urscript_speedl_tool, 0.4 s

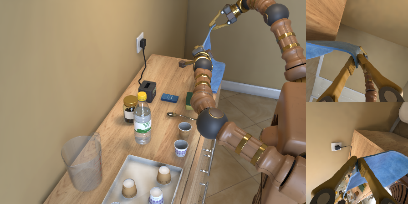R 309 586 1442, -79 61 -1, 60 78 -20, 2. L 213 581 1153, 11 16 98, -54 -82 20, 2. Camera 789, 0 60 80, 100 0 0

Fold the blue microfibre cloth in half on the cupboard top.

speedl(in_tool([-0.030, -0.017, -0.103, -0.08, 0.00, 0.02]), a=5) # right
rq_move(245) # right
speedl(in_tool([-0.100, 0.026, -0.028, 0.03, -0.07, -0.14]), a=5) # left
rq_move(253) # left
